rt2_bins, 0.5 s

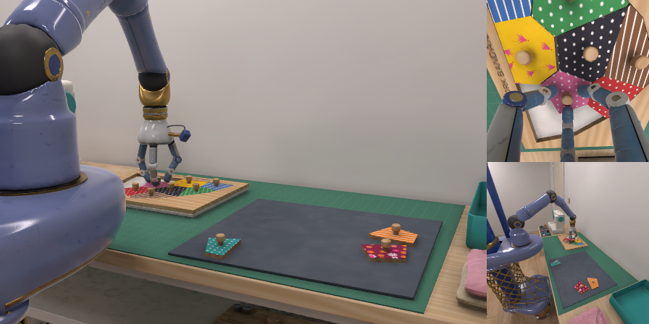R 585 162 36, 0 1 -100, -83 55 1, 34, tips 0 -25 146, 21 12 147, -22 12 147. Base. Camera -479 -627 346, 87 45 -20, 46 -89 -1

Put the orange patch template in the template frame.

0 128 128 147 128 128 128 195 128 128 128 128 128 128 128 128 128 128 128 128
